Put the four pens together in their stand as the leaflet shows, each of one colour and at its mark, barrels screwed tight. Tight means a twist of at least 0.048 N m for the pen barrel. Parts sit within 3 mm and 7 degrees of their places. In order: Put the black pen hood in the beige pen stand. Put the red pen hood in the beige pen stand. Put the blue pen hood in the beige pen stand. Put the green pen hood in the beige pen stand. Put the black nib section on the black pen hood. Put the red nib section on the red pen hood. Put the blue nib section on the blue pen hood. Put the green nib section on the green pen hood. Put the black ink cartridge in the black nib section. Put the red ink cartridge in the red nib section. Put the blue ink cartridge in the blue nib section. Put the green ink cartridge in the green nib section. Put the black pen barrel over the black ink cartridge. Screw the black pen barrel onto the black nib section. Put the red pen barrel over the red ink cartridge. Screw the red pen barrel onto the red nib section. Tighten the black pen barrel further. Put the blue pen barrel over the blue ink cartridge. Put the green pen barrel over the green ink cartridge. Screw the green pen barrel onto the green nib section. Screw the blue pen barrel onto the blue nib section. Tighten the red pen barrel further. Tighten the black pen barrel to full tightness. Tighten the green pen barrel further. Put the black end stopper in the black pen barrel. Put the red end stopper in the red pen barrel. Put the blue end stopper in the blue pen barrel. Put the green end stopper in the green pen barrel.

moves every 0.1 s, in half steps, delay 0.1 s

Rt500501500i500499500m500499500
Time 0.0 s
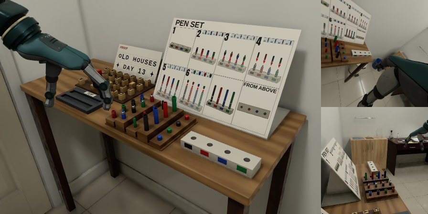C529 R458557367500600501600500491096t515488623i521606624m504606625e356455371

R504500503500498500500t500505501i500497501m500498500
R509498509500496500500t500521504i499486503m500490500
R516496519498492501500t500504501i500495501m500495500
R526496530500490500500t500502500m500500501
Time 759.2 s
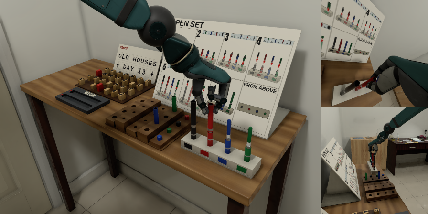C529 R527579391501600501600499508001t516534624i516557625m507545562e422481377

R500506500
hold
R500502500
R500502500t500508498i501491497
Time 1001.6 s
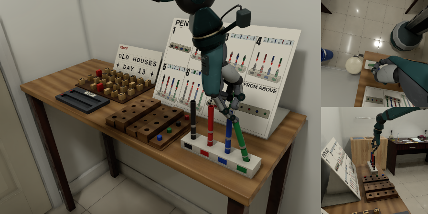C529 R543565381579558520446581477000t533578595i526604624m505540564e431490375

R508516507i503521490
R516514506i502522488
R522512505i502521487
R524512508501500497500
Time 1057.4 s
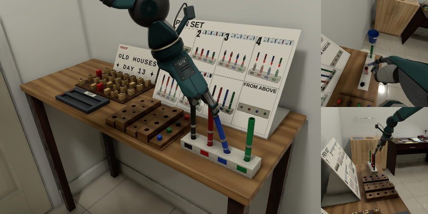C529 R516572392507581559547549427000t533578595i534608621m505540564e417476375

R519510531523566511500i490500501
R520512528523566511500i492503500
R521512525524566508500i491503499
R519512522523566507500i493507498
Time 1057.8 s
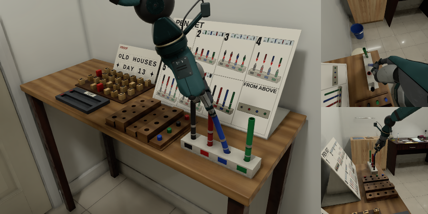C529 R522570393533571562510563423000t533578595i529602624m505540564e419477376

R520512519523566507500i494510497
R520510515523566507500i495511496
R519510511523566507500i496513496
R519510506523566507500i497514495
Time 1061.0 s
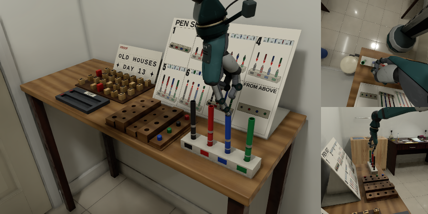C529 R543564389573564523441577474000t533578595i530614619m505540564e433495379

R501496506i499502499
R499494507496486497500i499499500
R492494511492466497500
R483496515486440498500i500497501
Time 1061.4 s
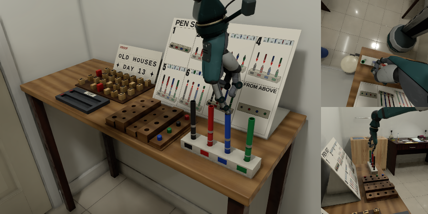C529 R543563390573563525443577471000t533578595i529616619m505540564e433494379

R473500518479416497500i500496502
R468506516474402497500i500496502
R466506508474398497500
R465508501474398497500
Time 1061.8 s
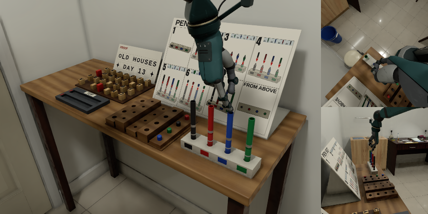C529 R538563395553567551470571437000t533578595i529611621m505540564e429489379

R464508495473400500500
R466508490473400500500
R468510484474400497500
R472508478474400497500
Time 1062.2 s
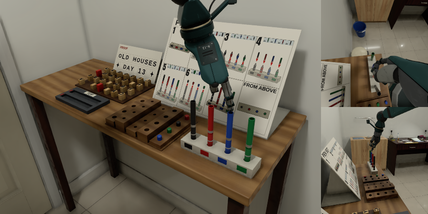C529 R529565394511578561525558422000t533578595i528610621m505540564e427485377

R475504472473400500500
R482504469473400500500
R488504466473400500500
R494502465473400500500
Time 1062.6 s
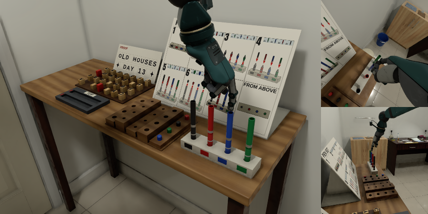C529 R522567387471589535578543455000t533578595i528610621m505540564e427485374

R502500463473400500500
R509500464473398500500
R515498466473396500500
R520496472473396500500
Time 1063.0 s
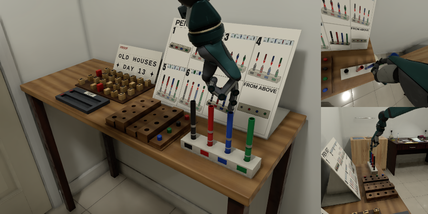C529 R522567379461592498592539504000t533578595i528610621m505540564e429488373

R526494476473396500500
R531494481473394500500
R533494486473394500500
R535492494473394500500
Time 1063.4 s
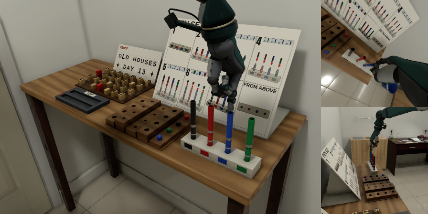C529 R528566372480588457568545559000t533578595i528610621m505540564e434495373

R535492499473392500500
R536492505473392500500
R535492512475392499500
R532492520474390497500
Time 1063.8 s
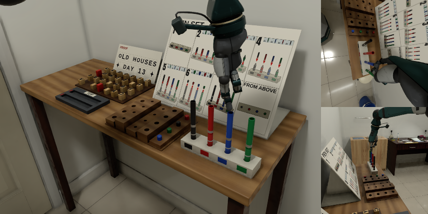C529 R538564372527576441504560580000t533578595i528610621m505540564e438502375

R526492525474390497500
R519492531474390497500
R515496535474392497500
R509498533477404498500
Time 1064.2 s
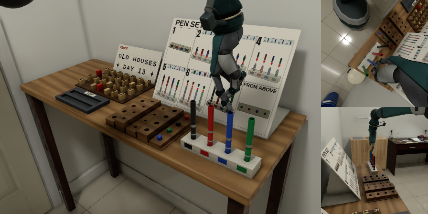C529 R544562378567566467452573548000t533578595i528610621m505540564e437500378

R504500527482426500500
R499502516488454499500
R499500507496480500500
hold
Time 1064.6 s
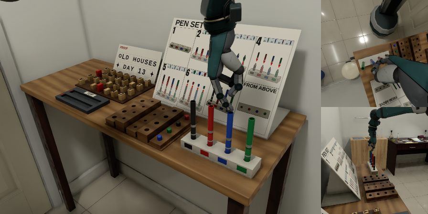C529 R546562384577563492438577515000t533578595i528610621m505540564e436498379

hold
hold
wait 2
R502504499
R502506499
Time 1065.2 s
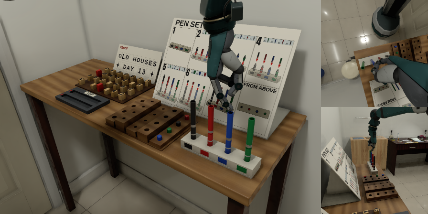C529 R546562384577563493438577513000t533578595i528610621m505540564e436499379

R502508499
R500508500
R500508500
R500506500
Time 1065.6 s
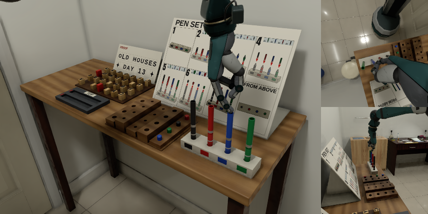C529 R546563384577563493438577513000t533578595i528610621m505540564e436499379

R499506498
R500508500
hold
R502508499i501503499
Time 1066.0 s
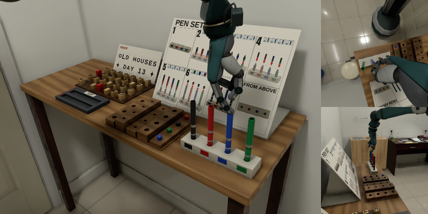C529 R546564384577563493438577513000t533578595i528608622m505540564e436499379

R499508498
R495510498i501504498
R490510498501500497500
R485510496i501506497
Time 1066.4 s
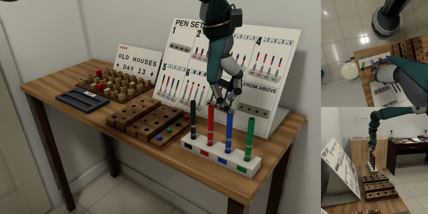C529 R545564384577564493437577513000t533578595i528606623m505540564e436499379

R482510495i501509497
R482512495501500497500i501510497
R483512497i501510497
R484514499
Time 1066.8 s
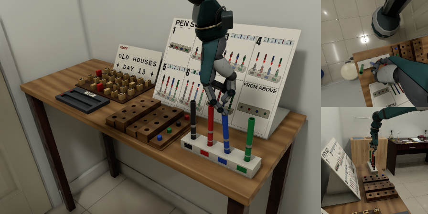C529 R541565383578563493438578513000t533578595i528605623m505540564e432493378

R490514498i502510496
R493512499
Ri502512495
Ri502513495
